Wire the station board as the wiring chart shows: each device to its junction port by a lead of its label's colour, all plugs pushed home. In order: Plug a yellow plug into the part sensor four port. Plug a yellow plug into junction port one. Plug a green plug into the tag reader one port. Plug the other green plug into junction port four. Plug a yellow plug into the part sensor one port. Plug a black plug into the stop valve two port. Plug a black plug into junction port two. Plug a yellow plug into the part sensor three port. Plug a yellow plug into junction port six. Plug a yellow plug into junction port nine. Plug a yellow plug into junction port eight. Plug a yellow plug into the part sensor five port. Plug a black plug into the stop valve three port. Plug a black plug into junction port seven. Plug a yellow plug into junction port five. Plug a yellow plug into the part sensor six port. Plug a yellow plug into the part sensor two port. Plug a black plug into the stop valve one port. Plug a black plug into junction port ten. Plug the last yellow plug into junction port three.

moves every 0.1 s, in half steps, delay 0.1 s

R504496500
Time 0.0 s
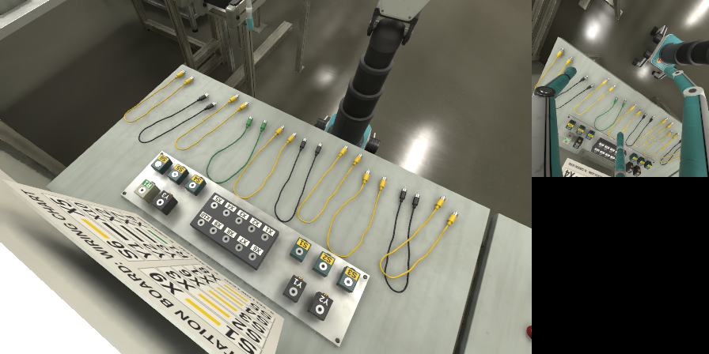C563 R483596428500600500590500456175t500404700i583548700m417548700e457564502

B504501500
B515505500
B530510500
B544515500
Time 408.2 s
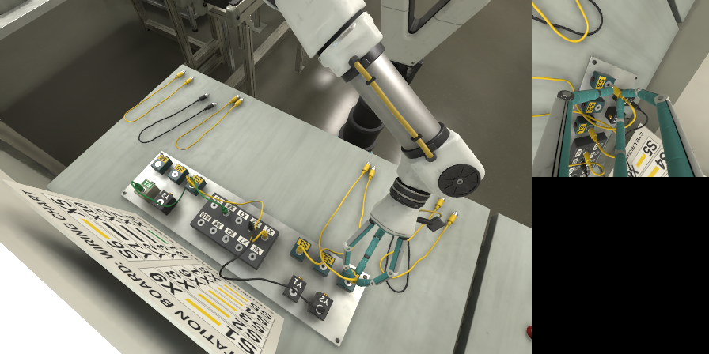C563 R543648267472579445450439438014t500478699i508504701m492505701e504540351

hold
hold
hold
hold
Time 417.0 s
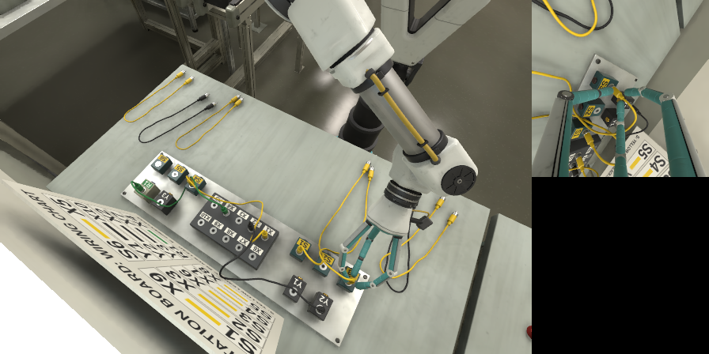C563 R542653266469572438462431438022t500478699i513508699m487508700e508542349

R518444536502500498500
R527432551508500497500
R527432555519498492500
R523444551531496489500
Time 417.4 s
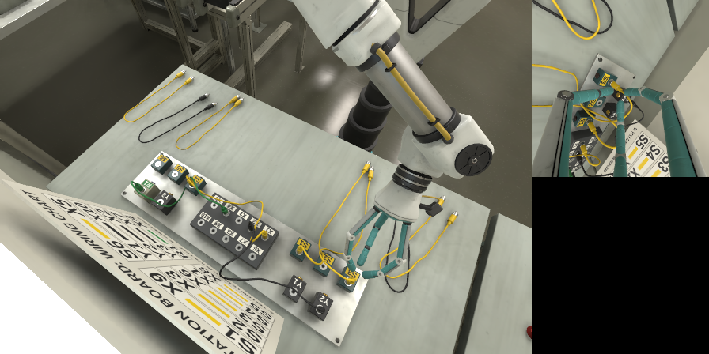C563 R545644272470574440461433437022t500478699i513508699m487508700e506537352

R521454546538496484500e461476530
R522460544542496482500e461488524
R525466547542494482500
R525472549542494482500
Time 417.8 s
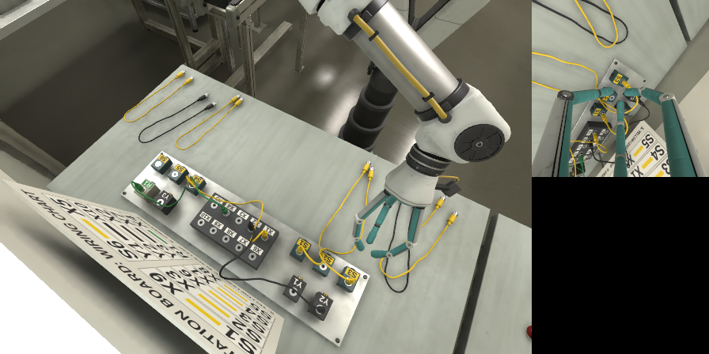C563 R549637281478587457457452424022t500478699i513508699m487508700e501531357

R525482551542494482500
R525486549542496482500
R525492551542496482500
R525498553542496482500
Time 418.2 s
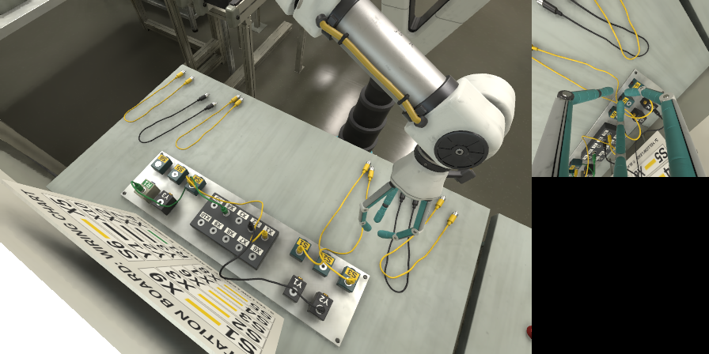C563 R553635291489597479456476413022t500478699i513508699m487508700e496533358

R525504553540494482500
R525510551540494482500
R523514549540494482500
R523518549542494484500
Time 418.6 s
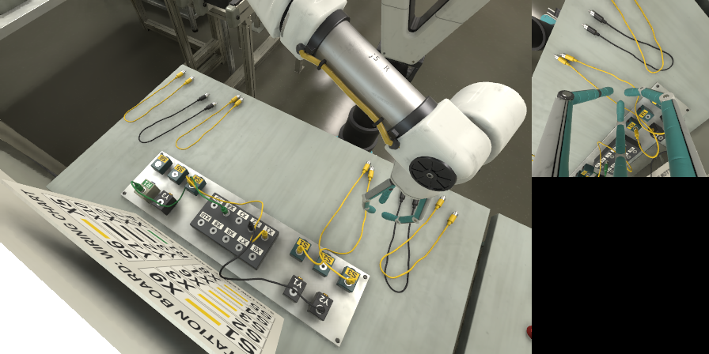C563 R558636302500600502458502409022t500478699i513508699m487508700e493540357

R523524549542494484500
R521528546542496484500e510558481
R522534544542496482500e512564481
R520538542542496482500
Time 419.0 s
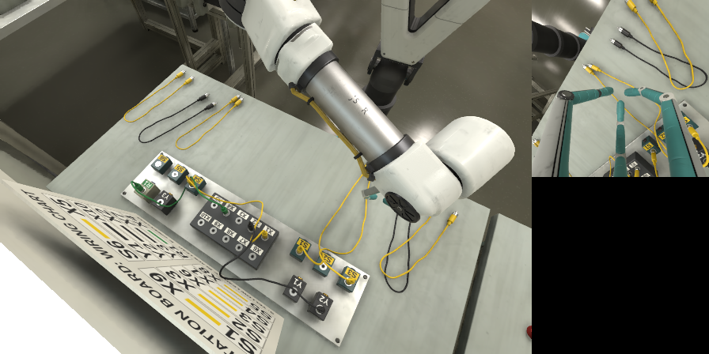C563 R561640311509596527462528412022t500478699i513508699m487508700e494550354

R520540540542494482500
R520542538540494484500
R522546536540494484500
R523550534540496484500e536584482
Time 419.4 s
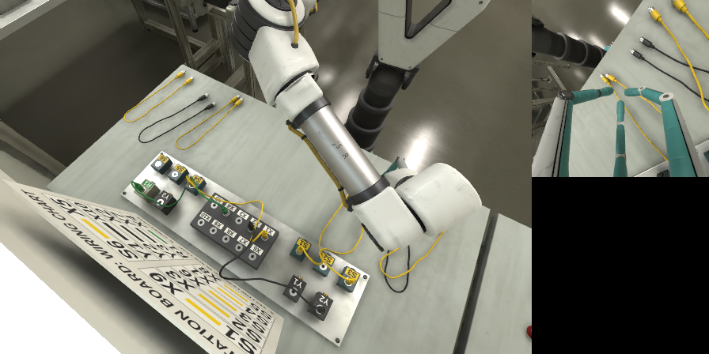C563 R565646319517585549469552420022t500478699i513508699m487508700e496562351

R521554532542496482500e544588484
R519554532540496484500
R517554532534496485500
R513548525525496490500
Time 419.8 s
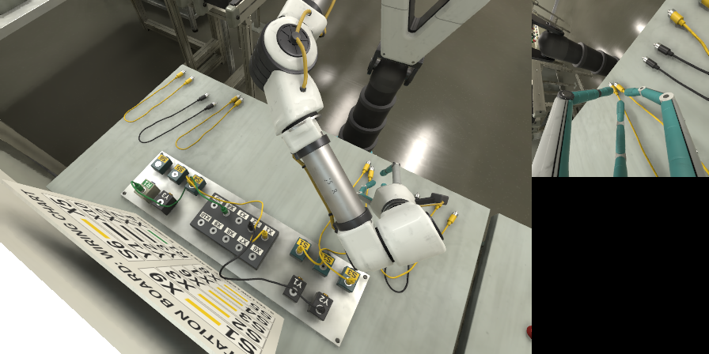C563 R568654326523569569477572435022t500478699i513508699m487508700e503576348

R510538519515498493500
R510528517
R509518513502500500500
R505512509
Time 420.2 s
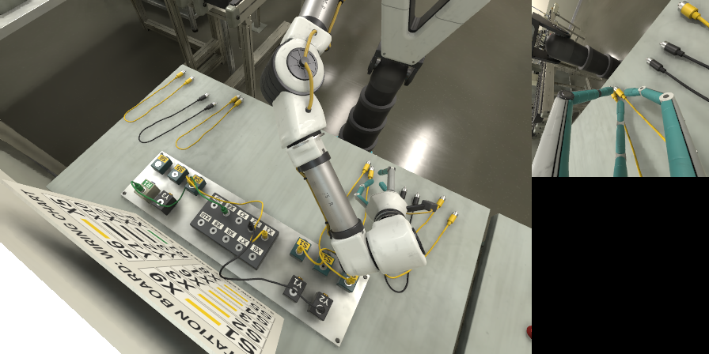C563 R570661330525561575481579442022t500478699i513508699m487508700e507586348

hold
hold
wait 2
R498508518
R495518530
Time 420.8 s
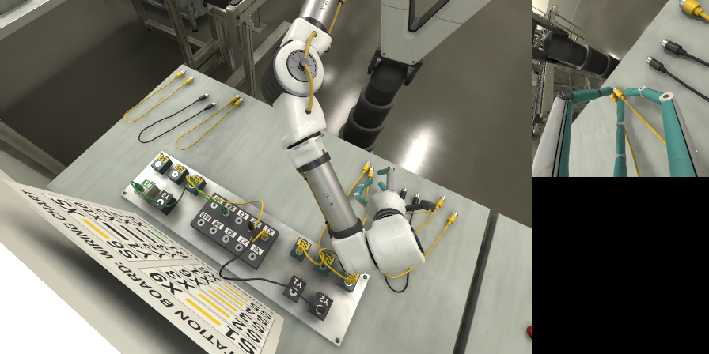C563 R570662330525561575481579442022t500478699i513508699m487508700e507586348

R495524534
R495524526
R499520514
R501514506
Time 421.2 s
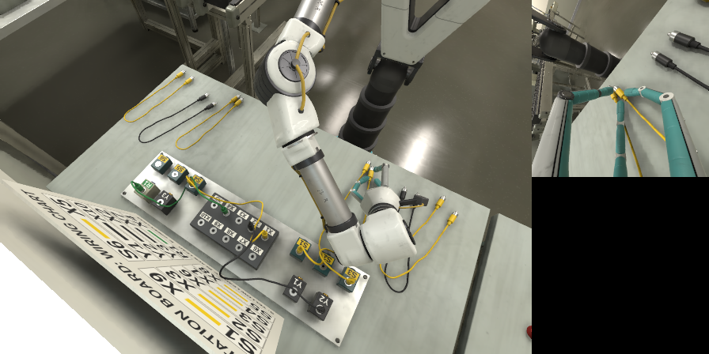C563 R569665335525562575481579441022t500478699i513508699m487508700e504588350

R502508502
R502504500
hold
hold
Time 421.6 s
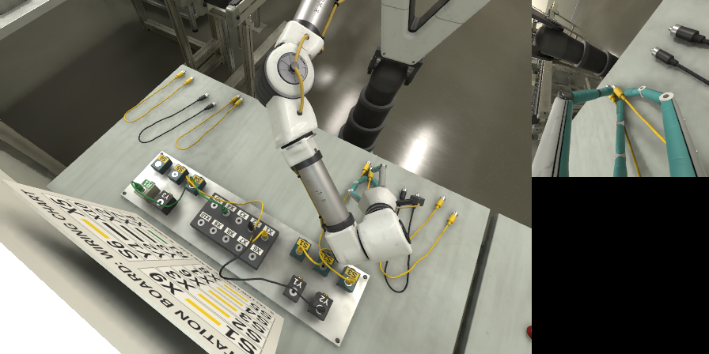C563 R569667335525561575481579442022t500478699i513507699m487507699e504589350

R502500502
Ri501502501m499502501
Ri501503501m498503501
Ri501504501
Ri495501501m504500501
hold
Ri495501501
Ri495500500m505499500
